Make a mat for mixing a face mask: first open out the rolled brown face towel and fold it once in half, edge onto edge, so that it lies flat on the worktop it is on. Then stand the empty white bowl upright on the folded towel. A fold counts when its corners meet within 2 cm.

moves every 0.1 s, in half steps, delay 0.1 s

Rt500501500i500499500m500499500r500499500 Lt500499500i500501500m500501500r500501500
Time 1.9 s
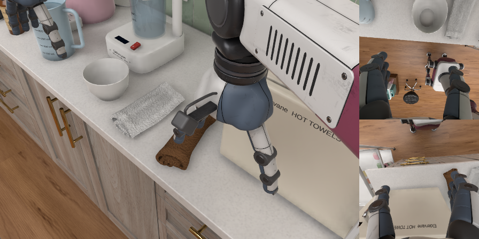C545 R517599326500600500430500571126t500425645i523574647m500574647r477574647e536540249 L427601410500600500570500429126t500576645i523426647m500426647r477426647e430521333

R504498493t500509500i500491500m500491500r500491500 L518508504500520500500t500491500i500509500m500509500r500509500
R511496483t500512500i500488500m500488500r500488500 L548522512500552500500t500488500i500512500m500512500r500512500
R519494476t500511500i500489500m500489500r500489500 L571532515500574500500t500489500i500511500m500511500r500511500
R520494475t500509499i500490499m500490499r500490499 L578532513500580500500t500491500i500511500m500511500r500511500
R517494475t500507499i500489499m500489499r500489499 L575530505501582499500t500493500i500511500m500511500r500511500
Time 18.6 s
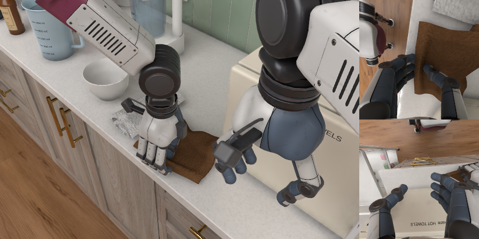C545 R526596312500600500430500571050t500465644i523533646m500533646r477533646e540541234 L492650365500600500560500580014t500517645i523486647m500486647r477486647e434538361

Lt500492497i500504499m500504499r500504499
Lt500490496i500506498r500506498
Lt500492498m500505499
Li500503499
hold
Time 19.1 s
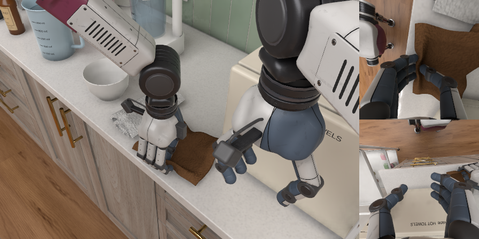C545 R526595312500600500430500571050t500465644i523533646m500533646r477533646e540541234 L492650365500600500560500580003t500509643i523491645m500488646r477490645e434538361

Lt500497499i500502500m500503499r500501500
Lr500502500
Lt500497499
L500496500
L500484500i500501500m500504499
L500468500t500496499
L497452497499502501500
L496440496497506503500i500501500r500501500
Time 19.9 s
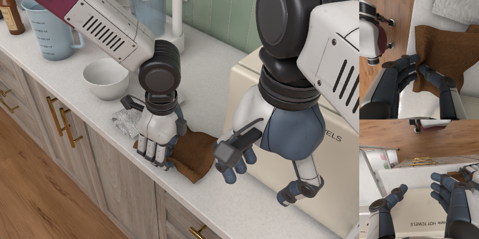C545 R526595312500600500430500571050t500465644i523533646m500533646r477533646e540541234 L492646365499600500560500580003t500509643i523492645m500488646r477492645e431535361

L493428493496510501500m500505499
L492420491494510503500
L490416490496510504500t500496498i500502499r500501500
L489416489496508504500
L486418486496504504500t500496499i500501500
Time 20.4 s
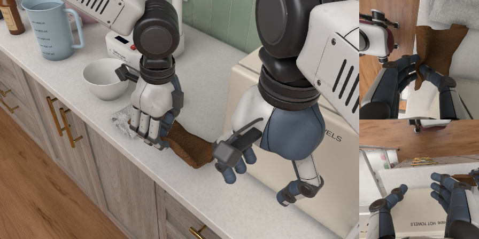C545 R526595312500600500430500571050t500465644i523533646m500533646r477533646e540541234 L490627363497600497565504576003t500509643i523492645m500488647r477492645e422529361

L485418484496502504500t500497499e465482498
L483418483496502504500e462492513
L486422486496500504500e465502524
L494432497496500504500t500498500m500504499r500500501e477508525
L506446509t500499500i500499500r500499501e497512520
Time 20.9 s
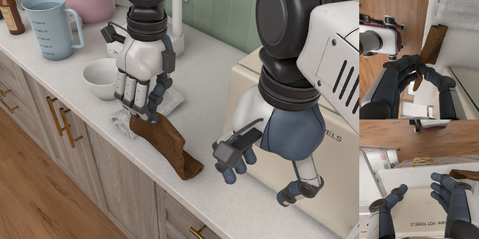C545 R526596312500600500430500571050t500465644i523533646m500533646r477533646e540541234 L486604359494600493567509574003t500509643i523493645m500488647r477493645e411526363

L524468527e517520517
L538490544i500499501e535526513
L551510557t500501500m500503499
L555524561
L556536563r500499500
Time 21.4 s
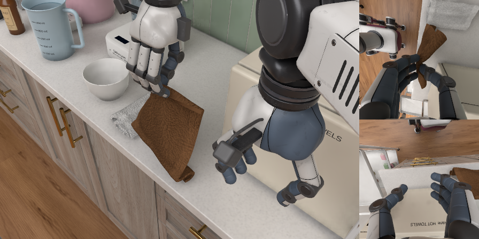C545 R526596312500600500430500571050t500465644i523533646m500533646r477533646e540541234 L493598367493599492567511574003t500509644i523492646m500488647r477492646e418531366

L558546564501500499500i500499500
L558554564504500496500
L556558563506500494500
L552560561507500493500
L552562558510500493500
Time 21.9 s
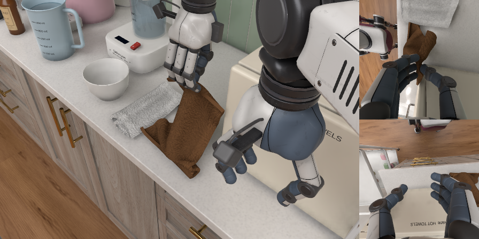C545 R526596312500600500430500571050t500465644i523533646m500533646r477533646e540541234 L508610384494600493567509574004t500510644i523491646m500489647r477491646e434546369

L551566557513498490500
L549568555514500489500i500501500
L546570553513500487500t500499500
L544574550513500487500
L541576544513500487500
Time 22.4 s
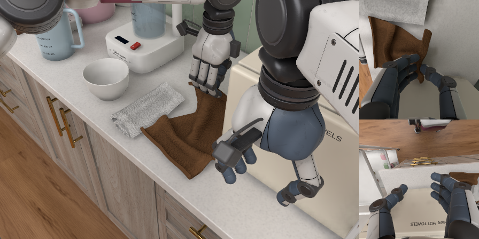C545 R526595312500600500430500571050t500465644i523533646m500533646r477533646e540541234 L521627399502600502567497574004t500511644i523491646m500489647r477491646e445562370

L535574538513500490500
L528568531510500493500
L521558521506500494500
L511534511504500496500t500499500i500499500
Lm500501500
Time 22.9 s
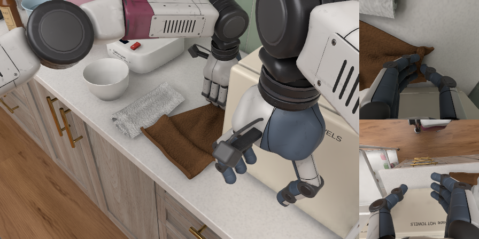C545 R526596312500600500430500571050t500465644i523533646m500533646r477533646e540541234 L530646408509599510566486574004t500511645i523492646m500489647r477491646e452579369

L501500501t500499500
Lt500499500r500499501
hold
hold
hold
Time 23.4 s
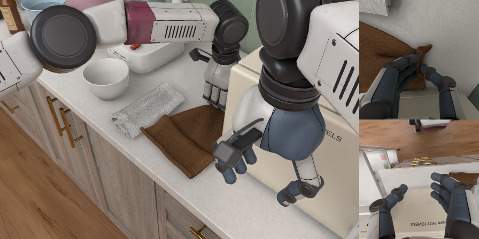C545 R526596312500600500430500571050t500465644i523533646m500533646r477533646e540541234 L530647408510599511566485574004t500511645i523492646m500489647r477490647e452579369

L504500504503500497500r500501500
L510500510506500494500
L510500513506500494500
L510500513506500494500
L513500513507502493500
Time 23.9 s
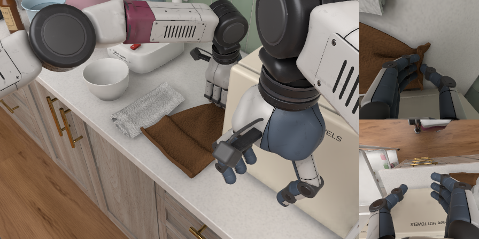C545 R526596312500600500430500571050t500465644i523533646m500533646r477533646e540541234 L532647410513598515566480573004t500511645i523491646m500489647r477491647e452578369

L511500511507502493500
L507500507504500496500
hold
hold
hold
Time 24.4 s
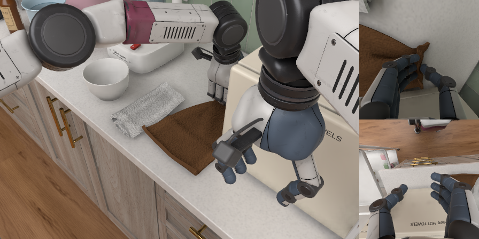C545 R526596312500600500430500571050t500465644i523533646m500533646r477533646e540541234 L534646412517597518565475572004t500511645i523491646m500489647r477491647e452578369

hold
L499496499
L490472490500506500500
L479448479501512501500
L470436470501512501500
L466440463501510501500
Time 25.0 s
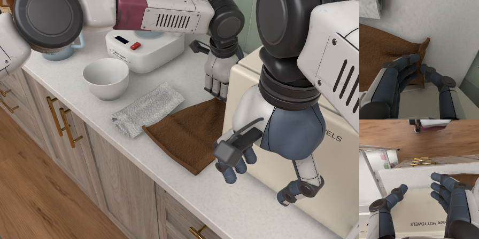C545 R526595312500600500430500571050t500465644i523533646m500533646r477533646e540541234 L531639409517597518569475568004t500511645i523491646m500489647r477491647e449570370

L461450455e450424507
L452458449
L448460445497500500500
L451464447
L470478467
